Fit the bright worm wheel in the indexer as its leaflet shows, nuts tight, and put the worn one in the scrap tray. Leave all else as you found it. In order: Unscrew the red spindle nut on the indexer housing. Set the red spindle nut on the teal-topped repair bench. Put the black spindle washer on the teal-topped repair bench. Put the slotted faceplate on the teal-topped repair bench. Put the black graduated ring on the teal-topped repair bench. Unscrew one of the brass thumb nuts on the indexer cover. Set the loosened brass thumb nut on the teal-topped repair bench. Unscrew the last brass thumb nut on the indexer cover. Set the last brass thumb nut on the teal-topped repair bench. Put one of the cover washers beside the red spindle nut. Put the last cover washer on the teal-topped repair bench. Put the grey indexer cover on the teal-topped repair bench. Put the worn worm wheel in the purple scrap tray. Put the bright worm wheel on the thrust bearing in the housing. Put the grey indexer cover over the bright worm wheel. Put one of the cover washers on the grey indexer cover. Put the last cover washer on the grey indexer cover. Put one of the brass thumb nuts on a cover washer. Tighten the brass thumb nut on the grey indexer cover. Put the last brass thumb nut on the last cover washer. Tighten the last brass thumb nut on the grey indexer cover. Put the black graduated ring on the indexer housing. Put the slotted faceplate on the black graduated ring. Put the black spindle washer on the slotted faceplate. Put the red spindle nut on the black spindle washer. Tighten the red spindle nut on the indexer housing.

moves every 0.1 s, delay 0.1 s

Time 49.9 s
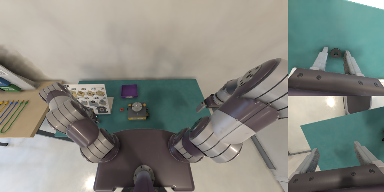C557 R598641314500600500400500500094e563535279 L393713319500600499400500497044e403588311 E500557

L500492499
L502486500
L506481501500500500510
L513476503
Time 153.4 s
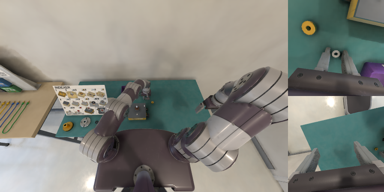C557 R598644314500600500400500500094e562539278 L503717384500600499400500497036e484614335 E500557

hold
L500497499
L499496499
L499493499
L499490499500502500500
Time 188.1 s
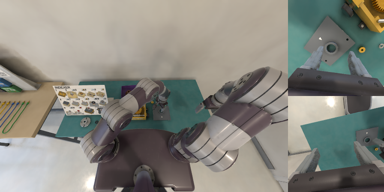C557 R598644314500600500400500500094e561539278 L535696347498600499450500587068e503584314 E500557

L512527499500530498500
L505521499500530499500
L501515499501522499500
L500510499501510499500
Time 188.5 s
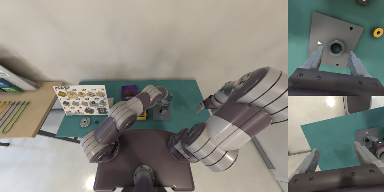C557 R597644314500600500400500500094e561539278 L541707347499600499492501600068e508597314 E500557

L499505499
hold
L499500500
hold
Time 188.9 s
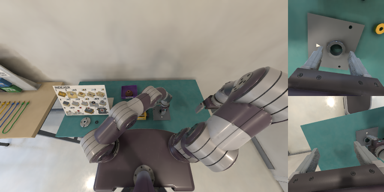C557 R598644314500600500400500500094e561539278 L541709347499600500497500600068e508599315 E500557

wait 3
L498499499
L497499498
hold
L499499499
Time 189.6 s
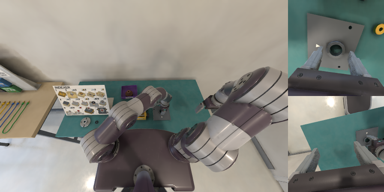C557 R598644314500600500400500500094e562539278 L540709347499600500496500600068e508599315 E500557

hold
L499500499
L498504499
L498508498
L499509499
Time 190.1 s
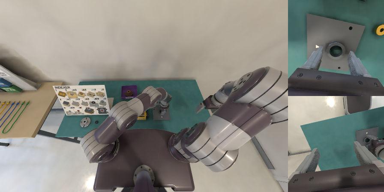C557 R598644314500600500400500500094e562539278 L540710347499600500496500600068e508600315 E500557

L499509499
L499507499
L499504499
L499501499
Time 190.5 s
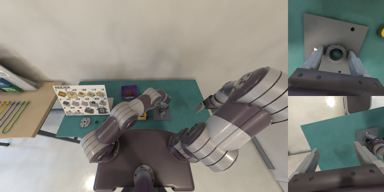C557 R598644314500600500400500500094e562539278 L540714346499600500496500600068e509603315 E500557

L499500499
L499499499500500500477
hold
hold
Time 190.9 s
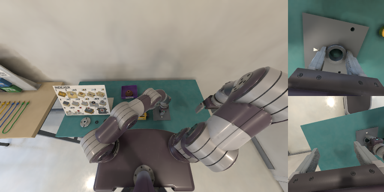C557 R598644314500600500400500500094e562539278 L540714346499600500496500600054e509604315 E500557

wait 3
L499495499
L499489499
L499480500
L497473499
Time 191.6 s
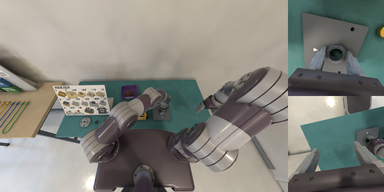C557 R598644314500600500400500500094e561539278 L540713346499600500496500600054e508602315 E500557

L492464499
L487458499
L478456500
L469458500
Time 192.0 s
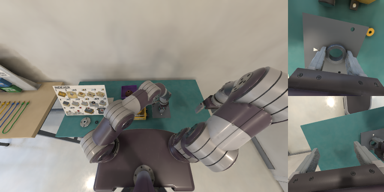C557 R597644314500600500400500500094e561539278 L537699346500600500497500600054e505589314 E500557

L461462500
L456468499
L452473499
L451478500
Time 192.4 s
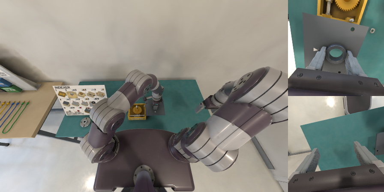C557 R598644314500600500400500500094e562539278 L519683346500600500497500600054e495571313 E500557

L448484500
L447488500
L448494500
L452499499500500501500
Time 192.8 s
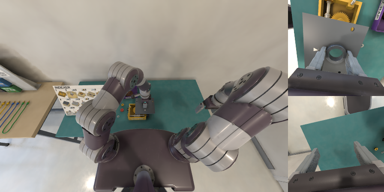C557 R598644314500600500400500500094e562539278 L498677346500600500497500600054e482562313 E500557

L462506499
L472512499
L485517499
L495519499
